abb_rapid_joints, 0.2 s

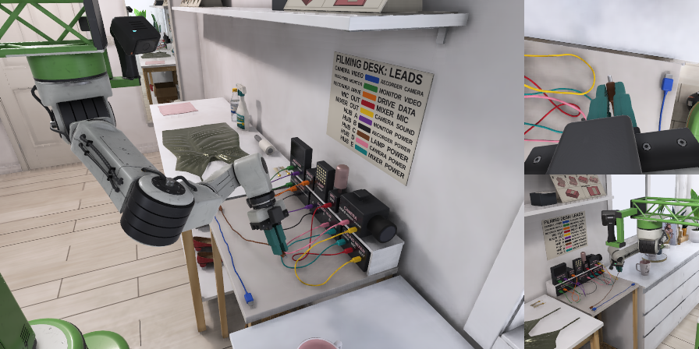R joints 75 83 -118 130 44 -94 133, 735 -219 918, 16 -47 -87, -94 -33 0, 11. Torso joints 459. Base. Camera 473 -799 1492, 30 82 -48, 94 -35 -1
MoveAbsJ [74.7,82.9,-118.1,129.7,43.7,-94.0,133.2], vmax, fine, tool0;
g_MoveTo 10.9;
Set_torso [458.9];
Set_base [0.0,0.0,0.0];

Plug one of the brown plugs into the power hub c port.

MoveAbsJ [72.1,84.7,-116.9,129.9,43.8,-91.6,128.5], vmax, fine, tool0;
g_MoveTo 0.0;
Set_base [0.1,0.0,0.0];
